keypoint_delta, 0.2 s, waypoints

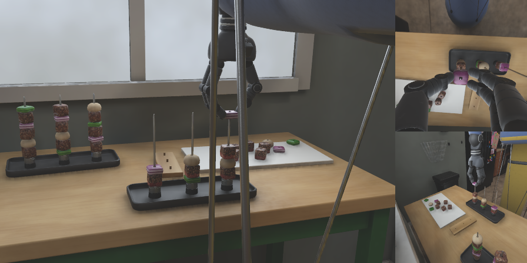R 79 204 971, 0 100 0, -96 0 -29, 29, tips 0 -27 177, 15 25 178, -15 25 178. Camera 414, 0 26 97, 100 -2 0

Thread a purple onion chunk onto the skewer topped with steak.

R500530500486500496514500504t500507498i500495499m500494499
